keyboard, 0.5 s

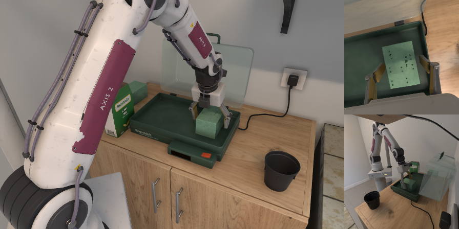R 133 536 745, 14 95 27, 89 0 -46, 111. Camera 612, -1 56 83, 100 2 0

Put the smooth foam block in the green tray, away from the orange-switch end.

> a14 r70 i1
